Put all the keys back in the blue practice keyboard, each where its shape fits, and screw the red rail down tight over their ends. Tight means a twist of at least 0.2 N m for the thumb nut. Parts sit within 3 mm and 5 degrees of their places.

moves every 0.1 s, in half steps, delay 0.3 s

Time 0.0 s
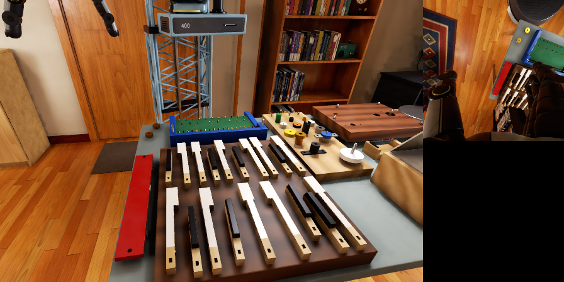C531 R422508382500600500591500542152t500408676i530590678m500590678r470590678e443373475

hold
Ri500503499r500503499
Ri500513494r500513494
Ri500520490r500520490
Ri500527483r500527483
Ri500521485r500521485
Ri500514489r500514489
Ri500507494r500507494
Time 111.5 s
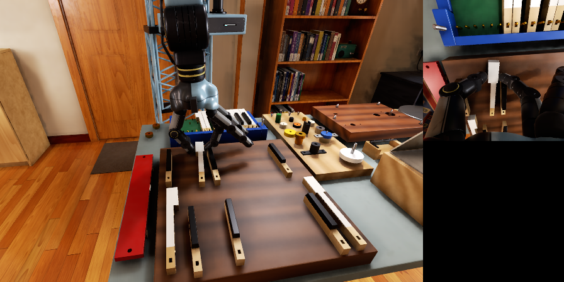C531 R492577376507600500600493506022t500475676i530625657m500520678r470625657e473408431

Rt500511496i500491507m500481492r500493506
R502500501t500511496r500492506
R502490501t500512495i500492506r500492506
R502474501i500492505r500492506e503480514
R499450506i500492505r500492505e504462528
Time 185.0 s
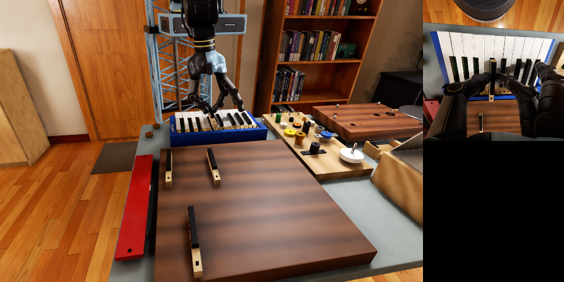C531 R499569420510599503598490518005t500484675i530595676m500512677r470595677e477389446

R499510497
R501510498
R501510498
R501508498
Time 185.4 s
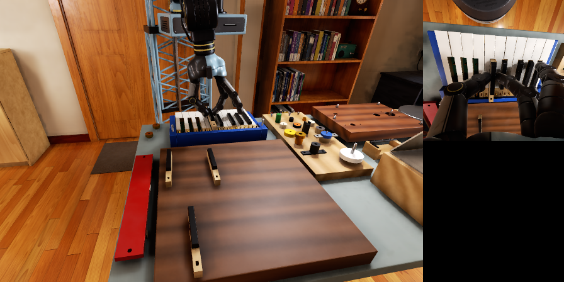C531 R499571420510599503598490518005t500484675i530595676m500512677r470595677e477391444

R500504500
hold
hold
Rt500505498m500492497
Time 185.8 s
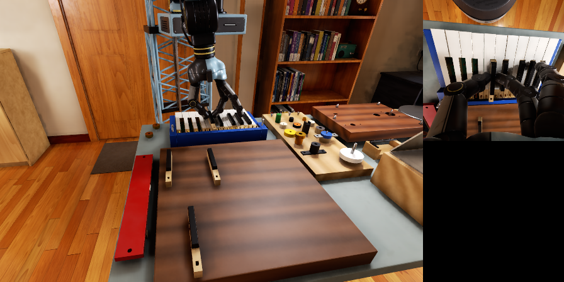C531 R499573420510599503598490518005t500484675i530595676m500512677r470595677e477392443

Rt500500499m500499500
Rt500499500m500501500
hold
Rt500499500m500501499
hold
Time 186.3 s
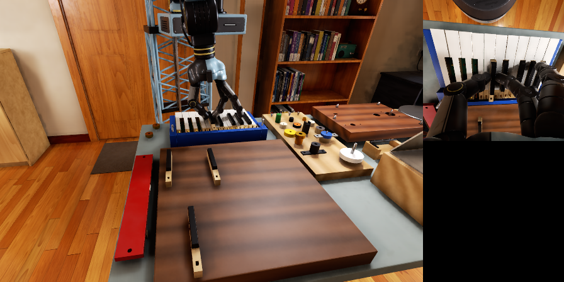C531 R499573420510599503598490518006t500483675i530595676m500513678r470595677e477393443

Rt500496500m500503500
Rt500497500i500505497m500504500r500505497
Ri500516491r500517491
Ri500520488m500503500r500519489
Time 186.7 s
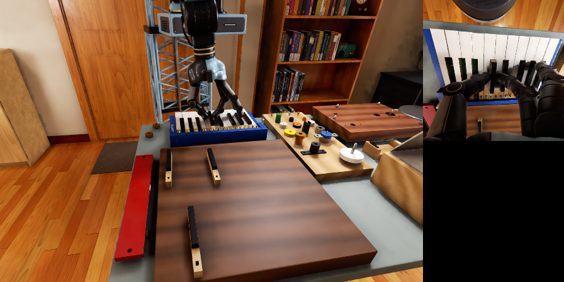C531 R499573420510599503598490518009t500482675i530595676m500515677r470595677e477393443

R500492500i500517489r500518488
R500478500i500512492r500513490
R500470481i500508494r500510492
R499470448i500507495r500507495e497488512
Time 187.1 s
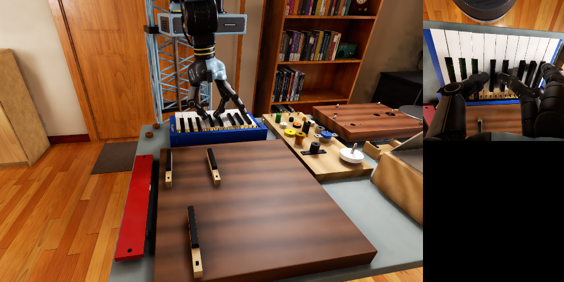C531 R499573420510599503598490518016t500479675i530608669m500519677r470609669e477393443

R501480418t500499501i500505496e499504497
R501490402r500501499e502518482
R500498397500502500500e502528473
R501502395r500502498
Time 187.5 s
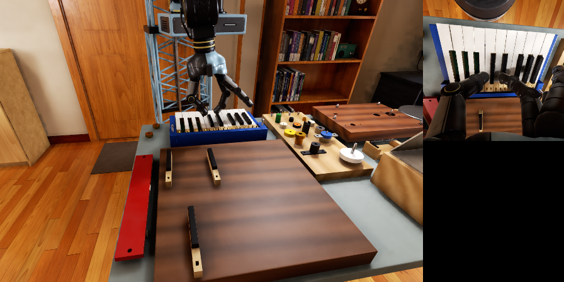C531 R499568415510599503598490518017t500479675i530622659m500520678r470623658e477389446

R501502395
R501500395497500501500
R503500396
R502502401
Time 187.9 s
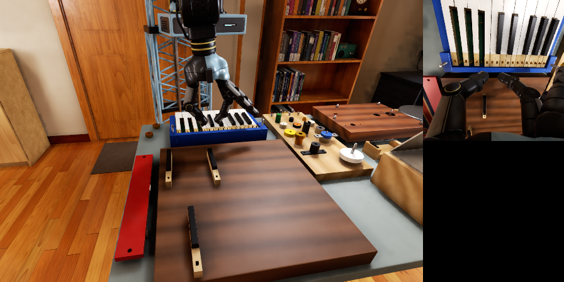C531 R499566394510599503598490517018t500478676i530624657m500520678r470622660e477395441

R501508421
R500516453
R501516479
hold
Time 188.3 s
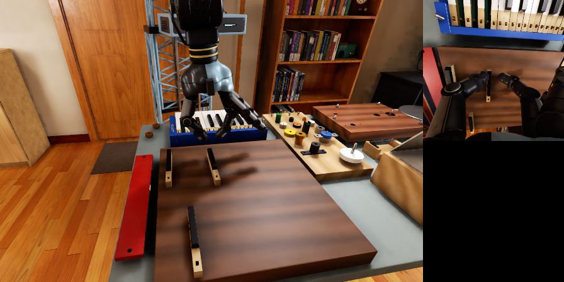C531 R500567372509600503598490517018t500478676i530624657m500520678r470622659e477403434

hold
R499500502
hold
hold
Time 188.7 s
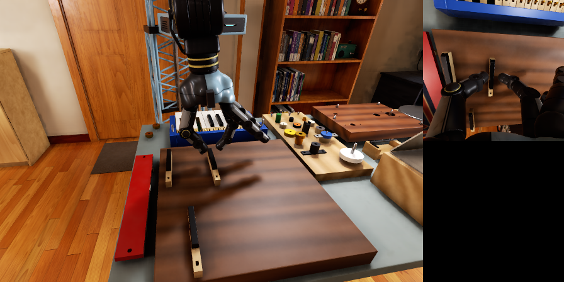C531 R500569365509600503598490517018t500478676i530624657m500520678r470622659e477408431

hold
R501506498
R499516497
R498524499
R500524500r500503497
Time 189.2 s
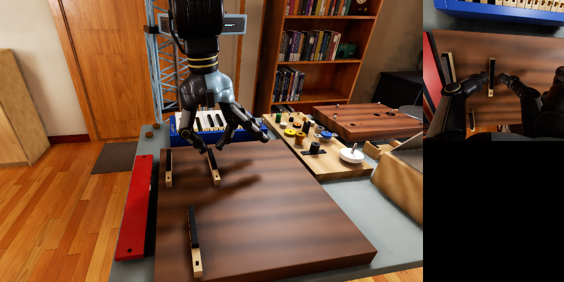C531 R499569365510600502598490517018t500478676i530624657m500520678r470622659e477408431

R500516500
R500510500
hold
hold
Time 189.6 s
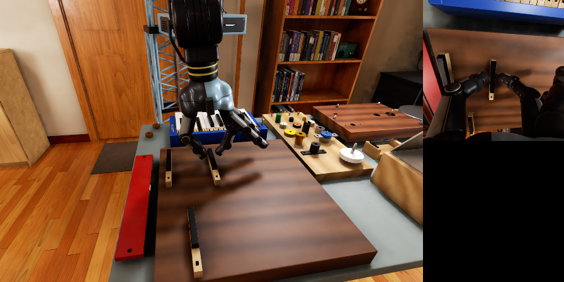C531 R499574365510600502598490517018t500478676i530624657m500520678r470622659e477411429

hold
Rt500504500m500498501r500503497
Rt500506500m500496501
Rm500496500
Rt500506500m500494500r500503497
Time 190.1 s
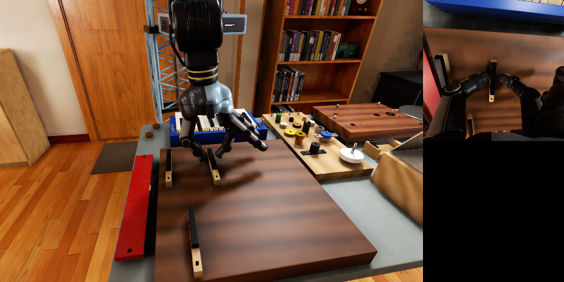C531 R499575365510600502598490517018t500478676i530624657m500519678r470622659e477412428

Rt500506500m500494500
Rt500501500m500499500
Rt500505498i500498501m500493497r500502498
R502502501t500509495i500493506m500486493r500499501
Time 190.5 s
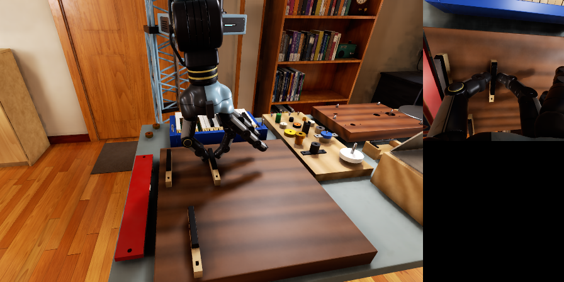C531 R499575365510600502598490517008t500484676i530624657m500515679r470621660e477412428

Rt500512494i500493506m500482491r500495504
Ri500492506m500483492r500493506
R500492500t500512495i500492506m500482492r500492506
R500480500i500492506r500493505
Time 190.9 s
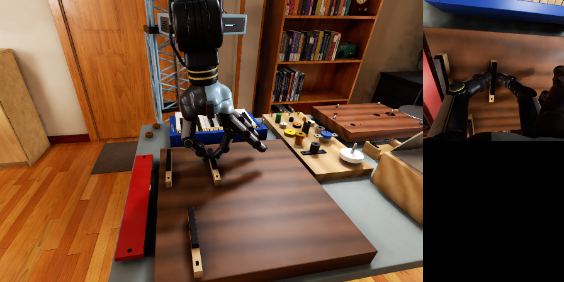C531 R500575365510600502598490517005t500485676i530620660m500514678r470619662e477412428

R498460503i500492505
R497440512i500492505r500499501
R492442535i500492505e501442540
R486464569i500492505
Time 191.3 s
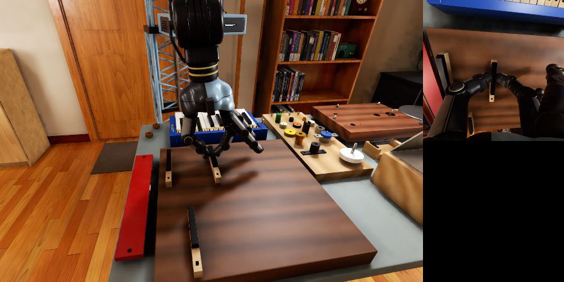C531 R500572365509600502598490517005t500486676i530611668m500514678r470608670e477411429

R482486590500500500500
R480494598
R481498601500500500500
R482500602
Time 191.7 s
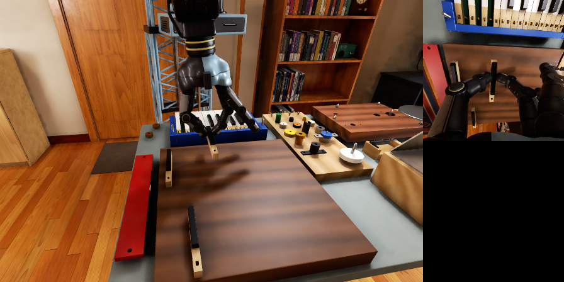C531 R498563375510600502598490517005t500486676i530601674m500514678r470608670e476400437

R481500601
R479498600
R481502596500500500500
R483506588
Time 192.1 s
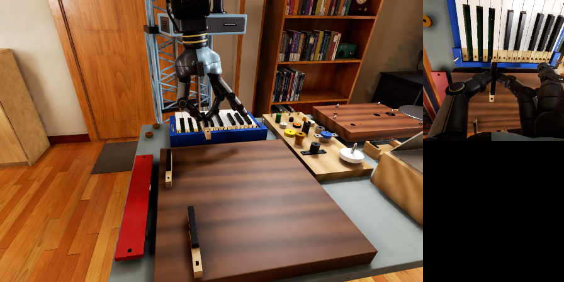C531 R493563396510600501598490517005t500486676i530599675m500514678r470608670e473391444

R487514567
R494524534
R498524511
R499516502
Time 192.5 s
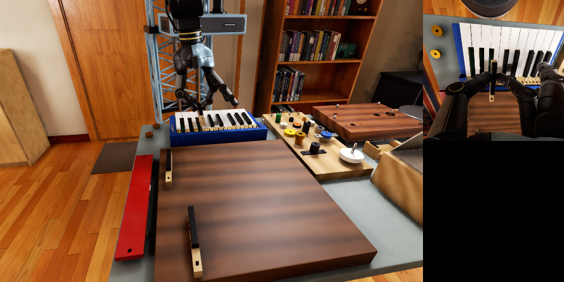C531 R489564417510600500598491517005t500486676i530599675m500514678r470608670e470385451

hold
hold
R501500498
hold
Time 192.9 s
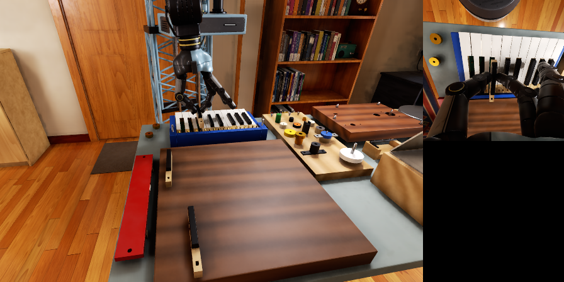C531 R489568419510600501598490517005t500486676i530599675m500514678r470608670e469388448

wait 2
R497504501503500499500
R497508501507498500500
R498512499506498499500
R499512497
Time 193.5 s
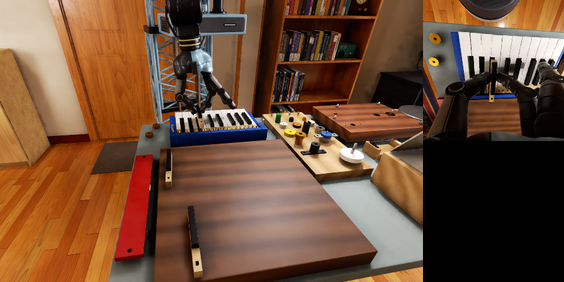C531 R489568418510600501598490517005t500486676i530599675m500514678r470608670e470388448

R498512499
R501512498
R501512498
R500512500
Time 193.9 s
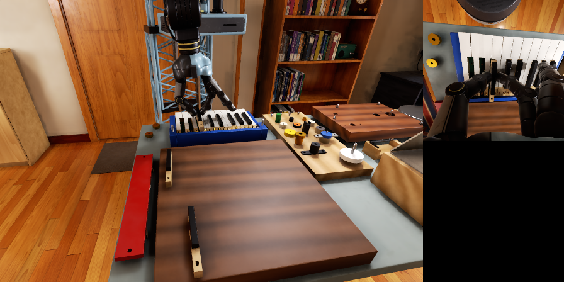C531 R488570418510599504598489518005t500486676i530599675m500514678r470608670e468390446

R500512500
R500514500
hold
Rm500484494
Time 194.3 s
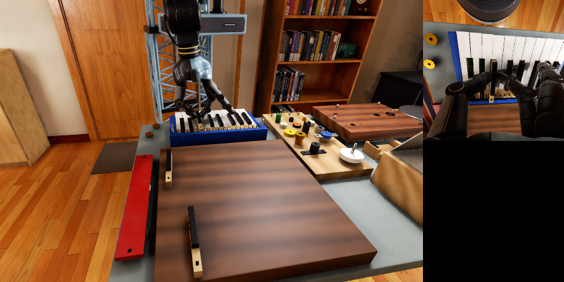C531 R488572418510599504598489518005t500486676i530599675m500514677r470608670e468392444

hold
hold
R503506499
R503502499
R504502500
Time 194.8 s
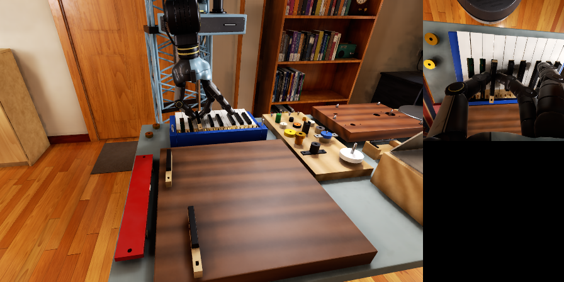C531 R488573418510599504598489518005t500485676i530599675m500513677r470608670e468393443

hold
R503506499
R503508499
R503510499
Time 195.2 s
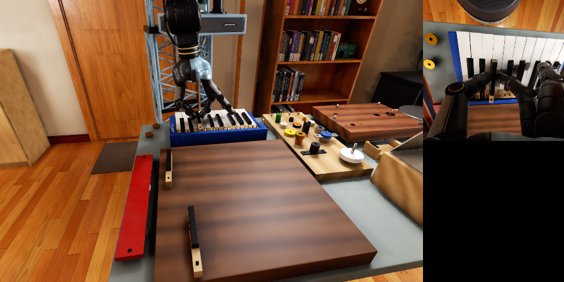C531 R488572418510599504598489518005t500485676i530599675m500513677r470608670e468392444

R503512499
R503512499
hold
hold
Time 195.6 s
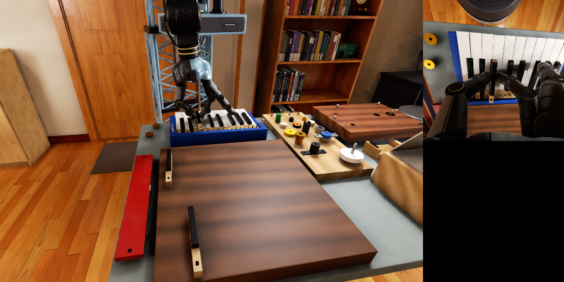C531 R488573418510599504598489518005t500485676i530599675m500513677r470608670e468392443

Rt500506498m500492498
Rt500500501m500499500
Rt500499500m500501500
hold
Rt500500499m500500499
Rt500499499m500500499
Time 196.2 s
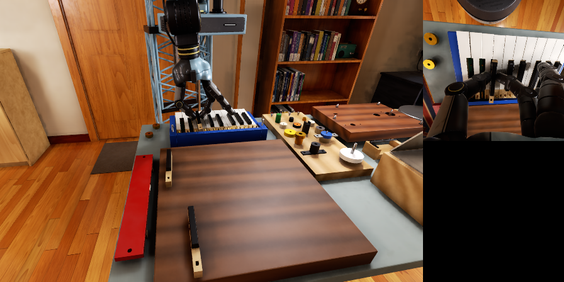C531 R488573418510599504598489518008t500484676i530599675m500515678r470608670e468393443

Rt500497500m500503500
Rt500496500m500503500
Rm500503500
Rm500501500
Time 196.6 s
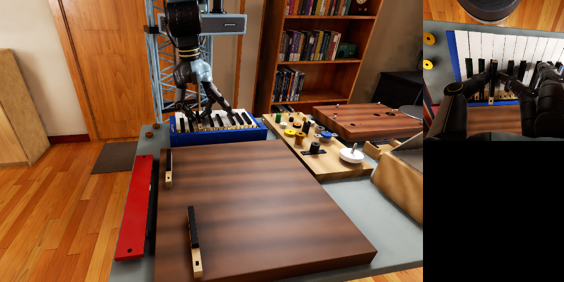C531 R489574418510599504598489518010t500482676i530599675m500516677r470608670e468394442

R500494500t500497500m500499500
R499480502499502502500
R501468503497502501500i500510494m500499500r500506496
R501464503i500515491m500501501r500509494
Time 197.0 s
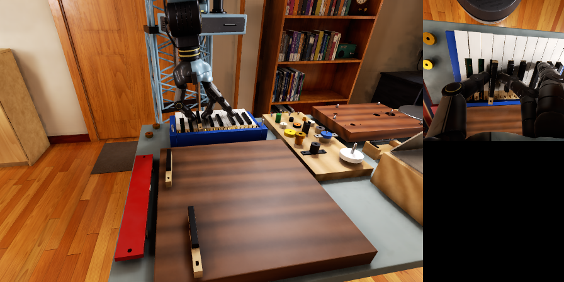C531 R489574418510599504598489518015t500480675i530599675m500519677r470608670e468394442

R500472500497500501500i500519487r500512491
Rr500510491
Ri500510492m500501500r500508493
Ri500507494r500505496
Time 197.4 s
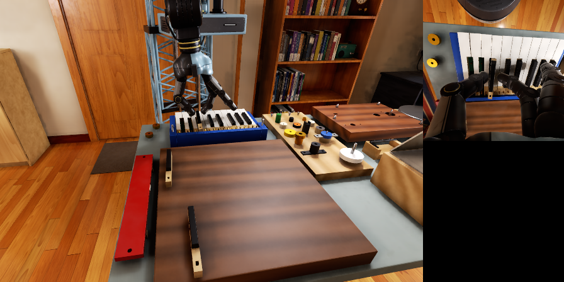C531 R489567418510599502598490517017t500478675i530610668m500518677r470615666e469387448

Rr500505496
Rr500505496
hold
Ri500501499
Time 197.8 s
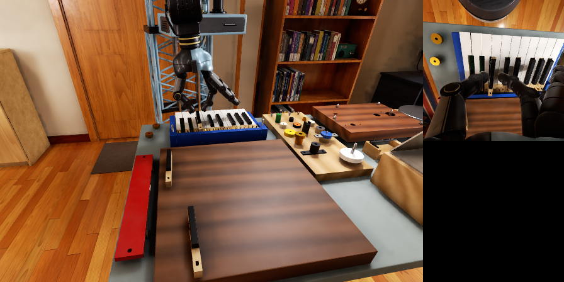C531 R489567418510600501598490517018t500478675i530622659m500519678r470620661e469387449

hold
hold
hold
R499502502500504500500
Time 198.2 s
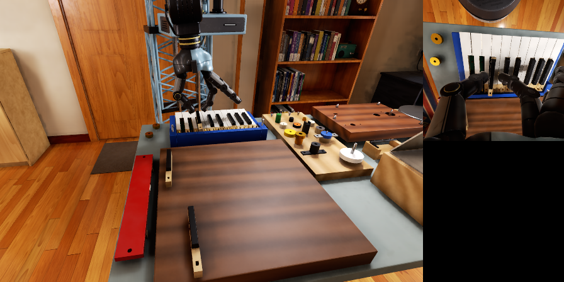C531 R489567418509600501598490517018t500478675i530625657m500520678r470625657e469387448

R499510502500508500500
R499516502500508500500
R500518500
R500516500
R500514500
R500510500
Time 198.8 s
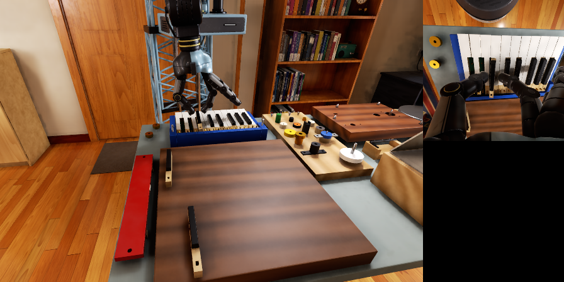C531 R489569419510600501599490513018t500478675i530625657m500520678r470625657e470389447

hold
hold
R500500500
hold
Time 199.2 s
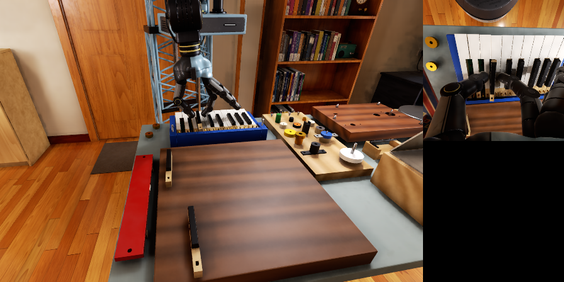C531 R489572419510600501599490513018t500478675i530625657m500520678r470625657e470391445

Rt500503500m500497500
Rt500504500m500496500
Rm500496500
Rt500504500m500496500
Rt500504500m500496500
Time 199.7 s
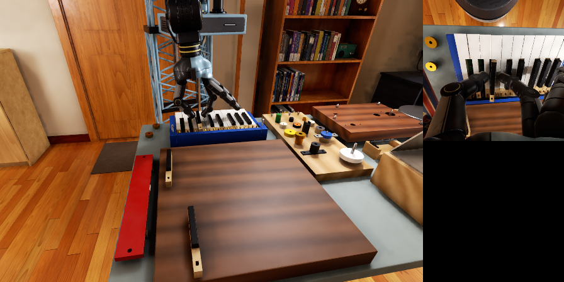C531 R489572419510600501599490513016t500479675i530625657m500518678r470625657e470391445

Rt500504500m500496500
Rt500501500m500498499
Rt500504498i500496504m500491496r500497503
Rt500508496i500493506m500485493r500493506
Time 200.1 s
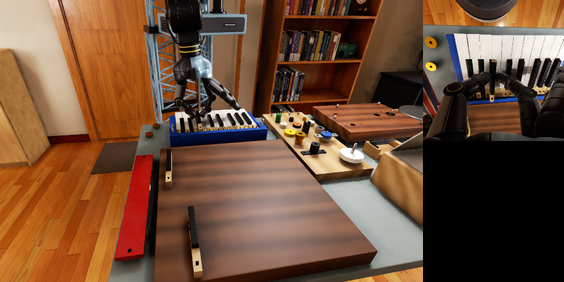C531 R489572419510600501599490513008t500483676i530625657m500514678r470625657e470391445

Rt500510496i500493506m500484493r500493506
R500496500t500510496i500492506m500484493r500492506
R500488500i500492506r500492506
R500482500i500492506r500492506
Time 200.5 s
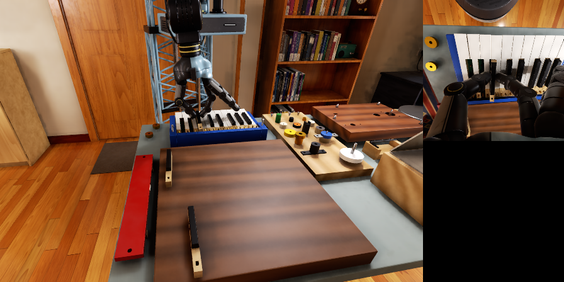C531 R489572419510600501599490513005t500484675i530619662m500513677r470619662e470391445

R500480500i500492505r500492505
R500482500500498500500i500492505r500492505
R500484500498492499500i500493504r500493504
R500490500498492499500i500492504r500493504
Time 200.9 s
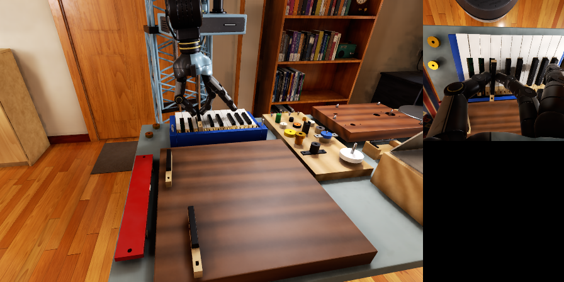C531 R489569419510600501599490513005t500484675i530611668m500513677r470611668e470389446

hold
Ri500494503r500495502
Ri500494502
R500500500r500497501
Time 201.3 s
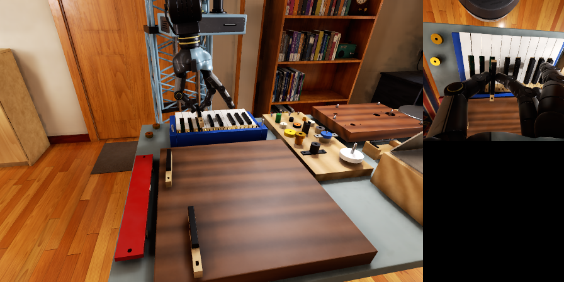C531 R489566418510600500598490517005t500484675i530600674m500513677r470601674e469387449

Rr500496502
hold
hold
R501508503499500506500
R501514506495500511500
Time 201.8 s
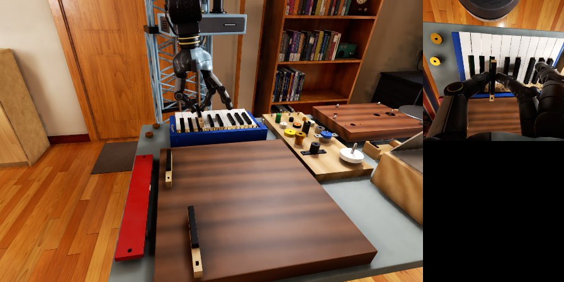C531 R489566418510600500598490517005t500484675i530594676m500513677r470596676e469387449

R504516505495500511500
R501512503
R498512499
R498512499
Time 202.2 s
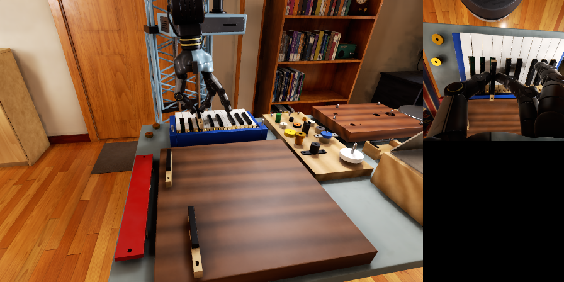C531 R489568419505600499598495517005t500484675i530594676m500513677r470594677e477388448

R501508498
R501504498
R501502498
R501502498
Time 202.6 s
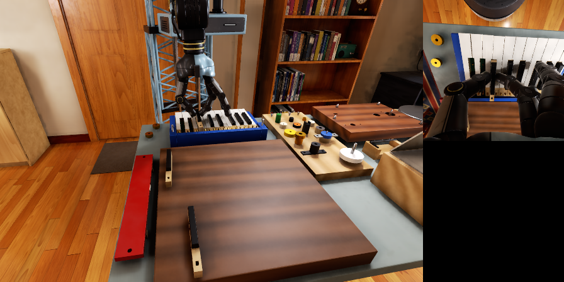C531 R489571419504600498599497517005t500484675i530594676m500513677r470594677e479389446

R501506498
R500512500
R500514500
R499512497
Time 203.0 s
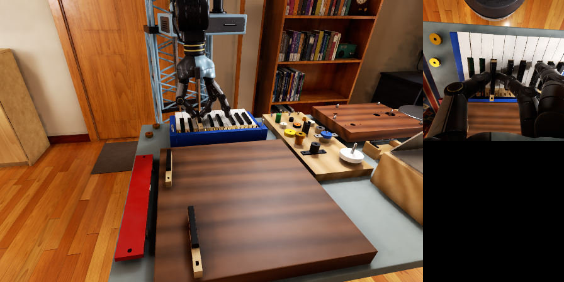C531 R489572419504600498599497517005t500484675i530594676m500513677r470594677e479390446

R499506497
R500502500
hold
hold
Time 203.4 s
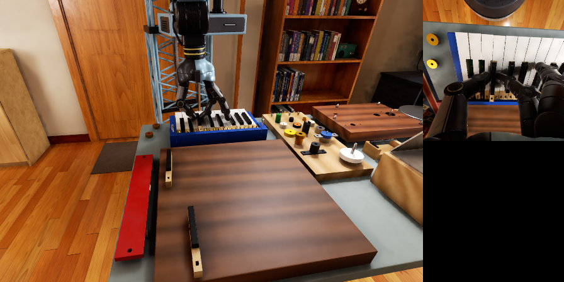C531 R489574418504600498599497517005t500484675i530594676m500513677r470594677e480392443

Rt500505498m500492497
Rt500499500m500499500
Rm500501500
Rt500499500
